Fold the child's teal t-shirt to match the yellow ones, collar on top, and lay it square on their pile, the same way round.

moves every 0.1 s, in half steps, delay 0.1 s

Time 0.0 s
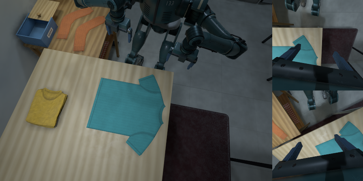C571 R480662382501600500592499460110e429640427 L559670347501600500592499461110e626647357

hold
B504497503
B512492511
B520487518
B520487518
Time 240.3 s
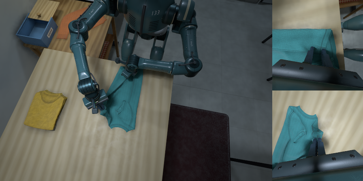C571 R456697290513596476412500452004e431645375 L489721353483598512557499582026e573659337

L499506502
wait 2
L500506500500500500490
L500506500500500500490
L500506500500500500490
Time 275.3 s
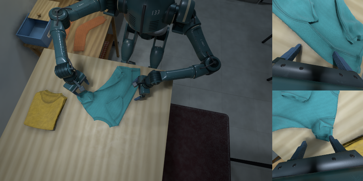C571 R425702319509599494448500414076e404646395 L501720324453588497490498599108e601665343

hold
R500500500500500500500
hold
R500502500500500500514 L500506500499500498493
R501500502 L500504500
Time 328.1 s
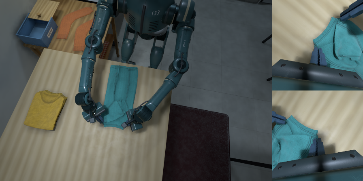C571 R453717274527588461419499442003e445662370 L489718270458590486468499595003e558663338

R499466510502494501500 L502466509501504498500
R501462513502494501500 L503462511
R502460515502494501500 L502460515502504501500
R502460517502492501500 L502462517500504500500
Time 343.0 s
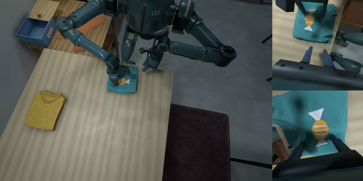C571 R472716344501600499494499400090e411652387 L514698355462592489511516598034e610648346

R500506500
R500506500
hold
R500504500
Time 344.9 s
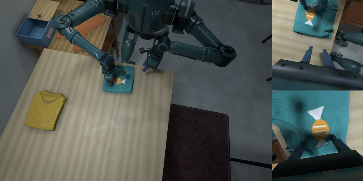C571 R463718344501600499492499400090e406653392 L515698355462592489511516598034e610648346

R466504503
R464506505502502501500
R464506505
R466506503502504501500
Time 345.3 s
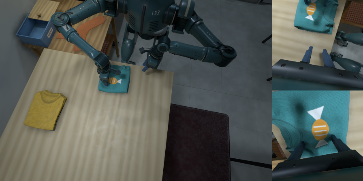C571 R456718344501600499491499400090e402653397 L515698355462592489511516598034e610648346

R466506503
R464506503
R464506505502502501500
R465506505
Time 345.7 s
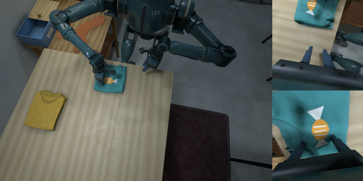C571 R450718345501600499489499401090e400654400 L515698355462592489511516598034e610648346

R466506503502502501500
R472506503
R479506503502502501500
R487506503
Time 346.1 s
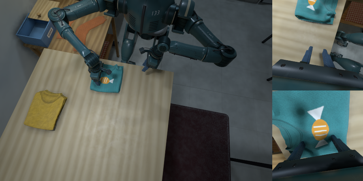C571 R444718345501600498489498401090e397654403 L515698355462592489511516598034e610648346

R493506502
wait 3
R495506503
R493506502
R489506503
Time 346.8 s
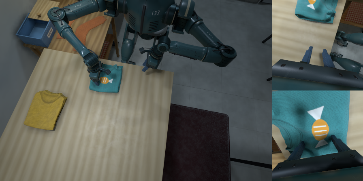C571 R443718345501600498488498401090e397654404 L515698355462592489511516598034e610648346

R484506504
R480506505502502501500
R476506506
R471506507
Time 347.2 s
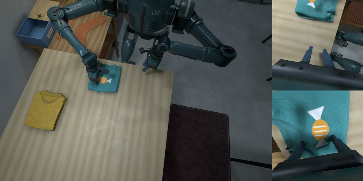C571 R441718346501600498488498401090e396654406 L515698355462592489511516598034e610648346

R465506507
R463506509502502501500
R461506508
R459506508
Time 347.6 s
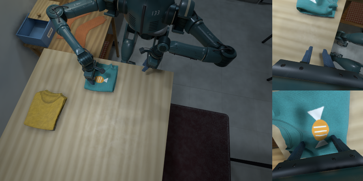C571 R435718347500600498487498401090e393654410 L515698355462592489511516598034e610648346

R456506509504502499500
R456506509
R456506509502502501500
R458506510
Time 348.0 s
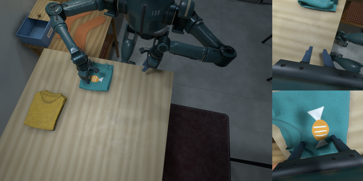C571 R427718348501600499486499401090e391654414 L515698355462592489511516598034e610648346

R456506509502502501500
R456506509
R456506509
R458506510502502501500
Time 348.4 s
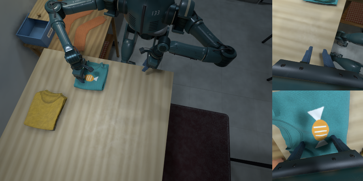C571 R418718349501600498486499401090e389655419 L515698355462592489511516598034e610648346

R458506510
R459506508
R457506507504502501500
R456506509
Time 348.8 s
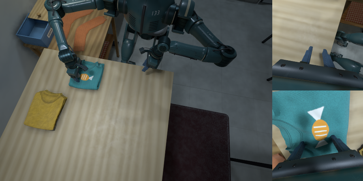C571 R410718351501600498485498401090e388655423 L515698355462592489511516598034e610648346

R458506510502502499500
R458506510
R456506509502502501500
R456506509
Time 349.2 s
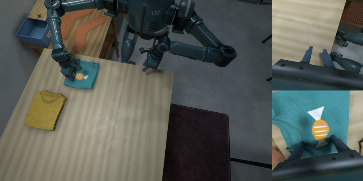C571 R401718352501600499484499401090e387655427 L515698355462592489511516598034e610648346

R458506510502502501500
R458506510
R458506510502502501500
R456506509
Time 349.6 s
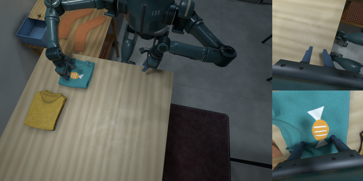C571 R394718353501600499484499401090e386655428 L515698355462592489511516598034e610648346

R456506509502502499500
R458506510502502499500
R458506510
R459506508502502501500
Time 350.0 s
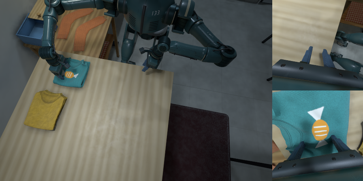C571 R385718355501600499483499402090e386656430 L515698355462592489511516598034e610648346

R459506508
R461506508502502501500
R464506509
R471506507502502501500
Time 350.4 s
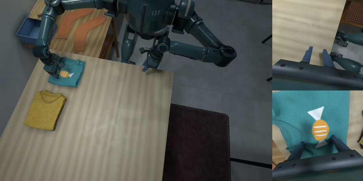C571 R377718356501600499482499402090e386656431 L515698355462592489511516598034e610648346

R476506506
R478506507
R482508506
R486506505
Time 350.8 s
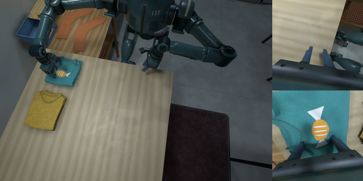C571 R373718357501600499481499402090e386656431 L515698355462592489511516598034e610648346

hold
R495506503
hold
hold
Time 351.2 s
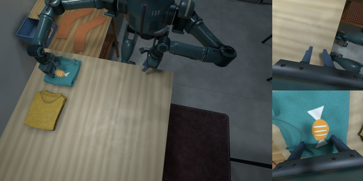C571 R371718357501600499481499402090e386656431 L515698355462592489511516598034e610648346

R500500500500500500500
R499498502502500501500
R497496503504502501500
R498486501
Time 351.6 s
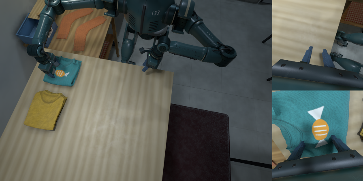C571 R371717357500600499481499402090e386656431 L514698355462592489511516598034e610648346

R499476502
R501468496
R502466494
R502476492
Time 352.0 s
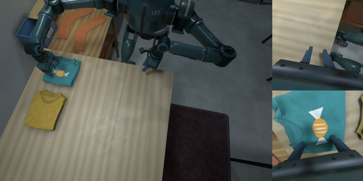C571 R371711357500600500481500402090e386654430 L514698355462592489511516598034e610648346

hold
hold
hold
R501496498500500500460
R504490493499500502460
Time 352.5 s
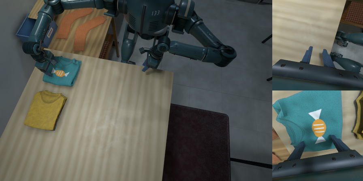C571 R371710356500600500481500402090e386654430 L514698355462592489511516598034e610648346

R506480485500500506460
R508474479502500509462
R511472474503500511500
R512474470503500511500
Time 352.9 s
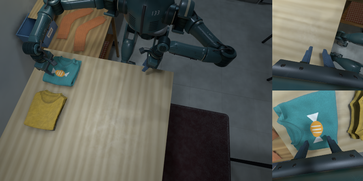C571 R372706353496600501481500402057e387653428 L514698355462592489511516598034e610648346

R513476466501500513500
R514480464501498513500
R516484463503498513500
R516488463503500513500
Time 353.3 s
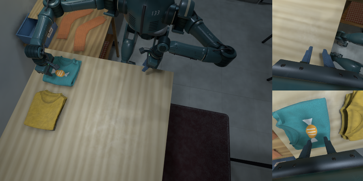C571 R375701346487599502481500402041e389651421 L514698355462592489511516598034e610648346

R517492465501500511500
R516494469501500511500
R512496476
R508498484501500504500
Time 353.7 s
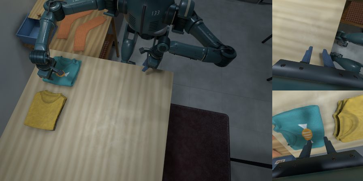C571 R379699339479598503481499402041e392649413 L514698355462592489511516598034e610648346

hold
hold
R500500500
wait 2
R499500502
R497500505 B500500502
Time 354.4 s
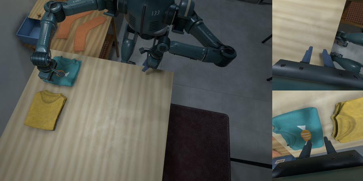C571 R380699337478597504481499402041e393649410 L514698355462592489511516598034e610648346

R494500507500502500500 B500500504
R493500511 B500500505
R493500513500502500500 B500500506
R490500516500504500500 B500500507
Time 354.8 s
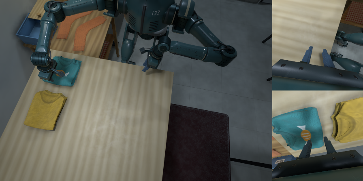C571 R380699337478597504481499402041e393649411 L515698355462592488510516598034e610648347

R487500517 B500500509
R484500521500504500500 B500500510
R484500523500504500500 B500500512
R481500524500506500500 B500500513
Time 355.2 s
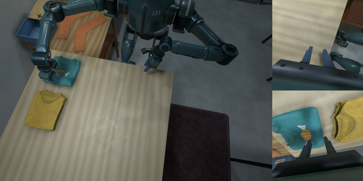C571 R380699337478597504482499402041e392650411 L518698355463592487507516598034e614648350

R480500528500506500500 B500500514
R480500530500506500500 B500500515
R477500533500506500500 B500500517
R474500535500508500500 B500500518
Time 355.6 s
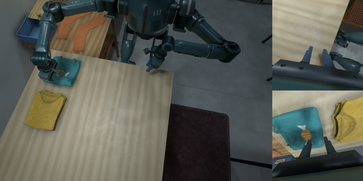C571 R380699337478597504481499402041e391650411 L521698354463592486503516599034e618648354

R474500537500508500500 B500500518
R473500539500508500500 B500500519
R473500540500508500500 B500500520
R471500540500508500500 B500500521
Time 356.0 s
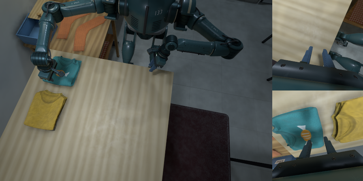C571 R380699337478597503481499402041e390651411 L526698355464592484498516599034e621648359

R470500544500508500500 B500499522
R469500546500508500500 B500499523
R467500547500510500500 B499500524
R467500547500510500500 B499500524
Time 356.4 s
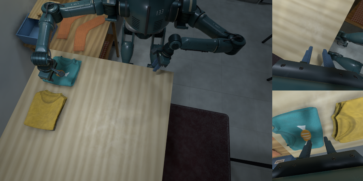C571 R380699337478597503482499402041e388651411 L531698355465592482492516598034e626648365

R469498548500510500500 B500500524
R465500549500510500500 B500500525
R465500549502510501500 B500500525
R466500549502510501500 B500500525
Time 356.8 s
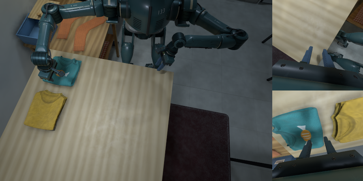C571 R380699337478597503481499402041e388653411 L537698356466592479485516597034e631648373

R466500551500510500500 B500500526
R464502551500510500500 B500500526
R466500551500510500500 B500500526
R464500551500510500500 B500500525
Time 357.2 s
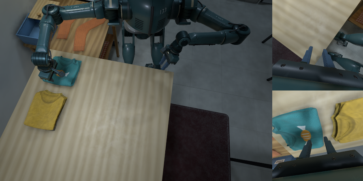C571 R380699337477597503482499402041e388654410 L544698358468592477477516596034e636648382

R465500549500510500500 B500500525
R466500549500510500500 B500500525
R466500551502510501500 B500499526
R466500549502510501500 B500499525
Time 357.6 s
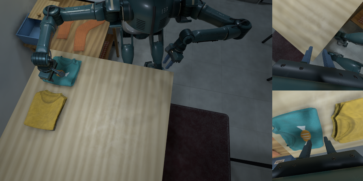C571 R380699337477597503482499402041e389655410 L550698360470592474470516594034e640648390

R467500547500510500500e496510540 B500500524
R467500545500510500500 B500500523
R470500544500508500500e498510539 B500500523
R470500544500508500500 B500500522
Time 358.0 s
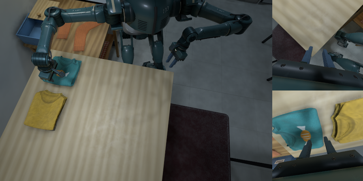C571 R380699337477597503482499402041e390657409 L556699362472592472463516592034e643648399

R470500544500508500500e499512537 B500500522
R471500540500508500500 B500500521
R471502538500508500500 B500500520
R474500537500508500500 B500500519
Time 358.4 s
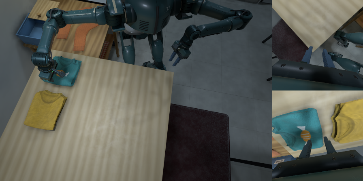C571 R380699336477597503482499402041e391659409 L561698364474592471458516589034e646648407

R476498535500508500500e500512525 B500500518
R477500533502508501500 B499500517
R477502531502506501500 B499500516
R478500527500506500500 B500500514
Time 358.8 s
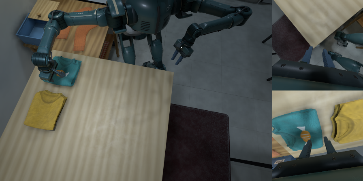C571 R381699336477597503482499402041e393661408 L565699367475592469453516587034e648648414

R481500526 B500500513
R484500523500504500500 B500500512
R484500521500504500500 B500500511
R487500519500504500500 B500500510
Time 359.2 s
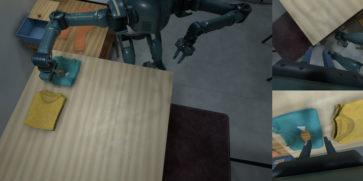C571 R381699336477597503483499402041e394662408 L568698369476592468450516585034e649648419

R488500515500504500500e501508513 B500500509
R490500514500504500500 B500500507
R493500511 B500500505
R496500509 B500500504
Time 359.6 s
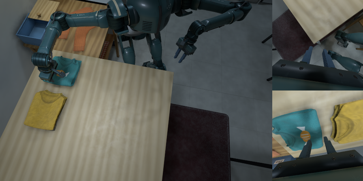C571 R381699336477597503482499402041e395663408 L569698370477592468447516583034e649648423

R497500503
R498500501
hold
hold
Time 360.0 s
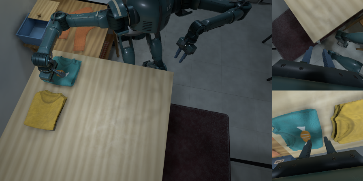C571 R381699336477597503483499402041e395663408 L570698370477592468447516583034e649648423

hold
R498504499
R497508497e499490502
R495514495501502498500
R495520495
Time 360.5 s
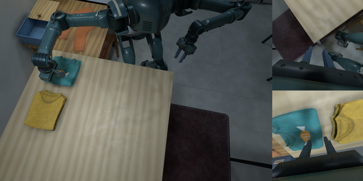C571 R380700336477597503483499402041e395662408 L570698370478592467447516583034e649648423

R493528494499502498500
R495530495499502498500
R495530495
R497530497499500498500
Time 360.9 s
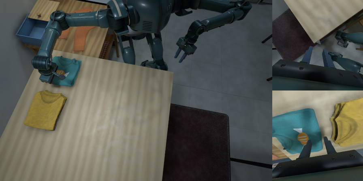C571 R379705335479598503481499402041e395662408 L570698370477592468447516583034e649648423

R498532499
R500532500
R500530500
R500526500
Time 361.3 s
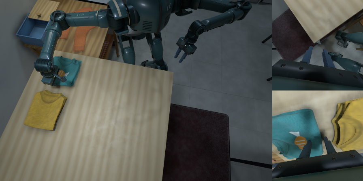C571 R379712334480598503481499402041e395662408 L570698370477592468447516583034e649648423

R498520499
R499512498
R500506500
hold
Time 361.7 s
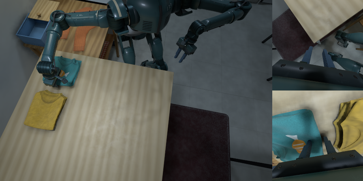C571 R378716334480598503481499402041e395661408 L570698370477592468447516583034e649648423

hold
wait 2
R500502500
R500506500
R500506500
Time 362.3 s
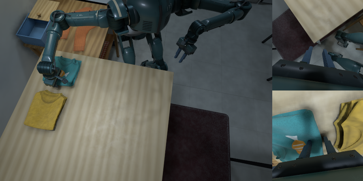C571 R378717334480598503481499402041e395661408 L570698370477592468447516583034e649648423

R500506500
R500506500
R500506500
R500506500
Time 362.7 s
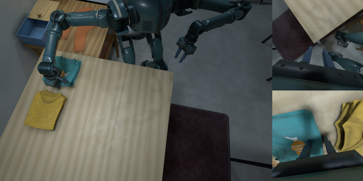C571 R378718334480598503481499402041e395661408 L570698370477592468447516583034e649648423

R500506500
R500506500
hold
hold
R500504500500500500460
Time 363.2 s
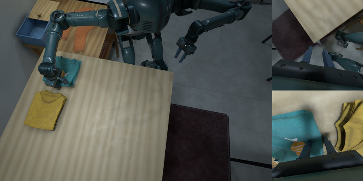C571 R378719334480598503481499402041e395661408 L570698370477592467447516583034e649648423

hold
hold
hold
hold
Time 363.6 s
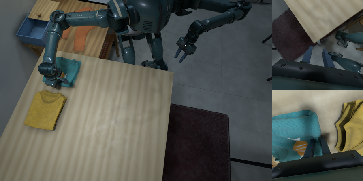C571 R379719335480598503481499402018e395661408 L570698370477592467447516583034e649648423

R499504498
hold
R498506499
hold
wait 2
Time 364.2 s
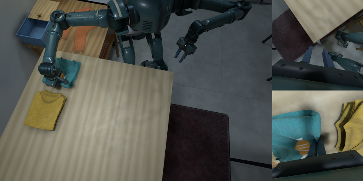C571 R378719334480598503481499402006e395661408 L570698370477592467447516583034e649648423

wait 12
R498502499
R499500498
R499496498
R499488498498500501500
R501480498
R501476498
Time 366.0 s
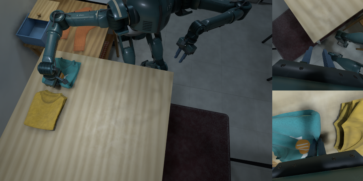C571 R378717334480598502481498402006e395661408 L570698370477592468447516583034e649648423

R501476498498500501500
R499476498
R499476498
R499476496498500499500
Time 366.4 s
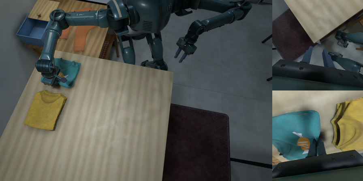C571 R378712334479598501481497402006e395661409 L570698370477592468447516583034e649648423

R501476496498500501500
R501476498498500501500
R498478499e501506498
R498482499498500499500
